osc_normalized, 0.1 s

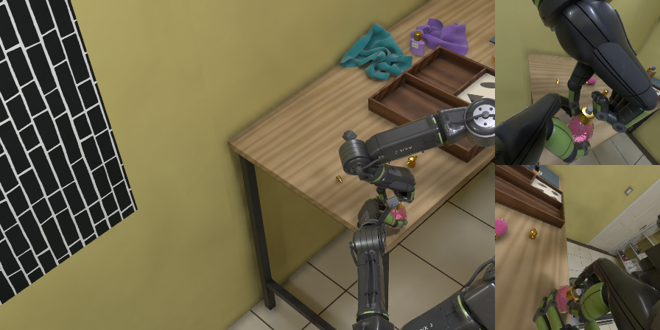R 478 28 81, -1 -1 -100, -49 -87 1, 17, tips 15 24 124, 15 69 126, 7 43 74, -10 40 66, -21 39 60. L 478 35 34, -13 -78 -62, -99 17 0, 49, tips 15 -14 124, 24 -77 125, 6 -80 125, -10 -43 56, -22 -42 51. Base. Camera -341 1044 1484, 59 -42 -69, -66 -74 -12

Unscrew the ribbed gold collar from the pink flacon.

[0.000, 0.002, -0.002, 0.005, 0.011, -0.136, 0.64, 0.000, 0.000, 0.000, 0.000, 0.000, 0.000, 0.000, 0.000, 0.000, 0.000, 0.000, 0.000, 0.000, 0.000, 0.000, 0.000, 0.000, 0.000, 0.000, 0.000, 0.000, 0.28, 0.000, 0.000, 0.000, 0.000, 0.000, 0.000, 0.000, 0.000, 0.000, 0.000, 0.000, 0.000, 0.000, 0.000, 0.000, 0.000, 0.000, 0.000]
